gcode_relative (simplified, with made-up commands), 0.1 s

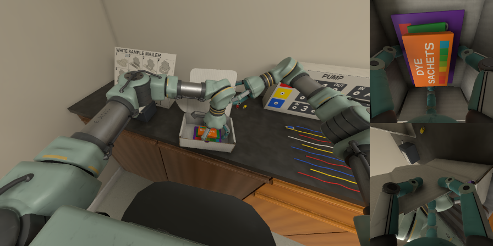R 608 -69 156, -19 82 -54, -73 -49 -47, 43, tips 0 -27 147, 21 11 147, -33 21 147. L 495 -26 17, 0 -1 -100, 86 51 -1, 102, tips 0 60 147, 54 -32 146, -48 -27 146. Base. Head 13 46. Camera 105 16 487, 68 15 -72, 22 -98 0

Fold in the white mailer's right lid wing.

T1 G91 G1 X-0.3 Y2.0 Z-0.1 A0.0 B0.0 C0.0 S39.6
T1 M100 (index) -1.4 -0.8 0.3
T2 G91 G1 X0.0 Y0.0 Z0.0 A0.0 B0.0 C0.0 S106.2
